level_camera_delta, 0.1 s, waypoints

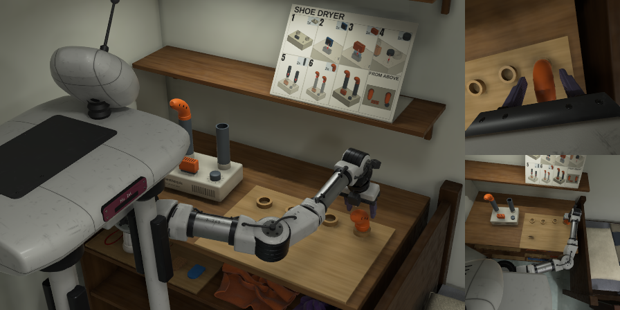R 351 1137 1586, 18 94 28, 84 0 -54, 65. Base. Camera 2064, -2 51 86, 100 3 0

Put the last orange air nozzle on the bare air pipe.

R506534510499500500500 B500500500
